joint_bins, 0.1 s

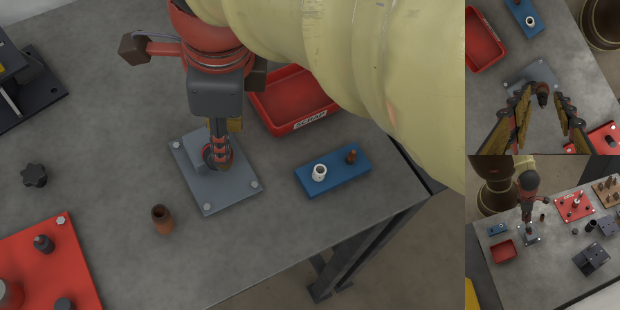R joints -16 25 23 79 0 53 118, 656 184 168, 0 0 -100, -98 21 0, 36. Torso joints 255. Camera 366 206 714, 43 -5 -90, -14 -99 -1

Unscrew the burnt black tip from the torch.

128 128 128 128 128 128 128 0 128
